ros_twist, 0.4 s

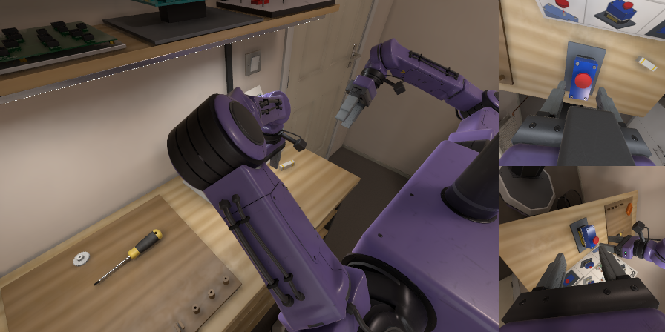R 370 -239 1147, 0 66 -75, 0 75 66, 62. L 453 1 1029, 0 0 -100, 12 -99 0, 60. Base. Camera 108 388 1523, 54 -49 -68, -67 -75 1

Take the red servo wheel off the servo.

right_twist: {linear: {x: 0.000, y: 0.000, z: 0.000}, angular: {x: 0.00, y: 0.00, z: 0.00}}
right_gripper: {position: 0.062}
left_twist: {linear: {x: -0.004, y: -0.003, z: -0.048}, angular: {x: 0.00, y: 0.00, z: -0.02}}
left_gripper: {position: 0.060}
cmd_vel: {linear: {x: 0.000, y: 0.000}, angular: {z: 0.000}}
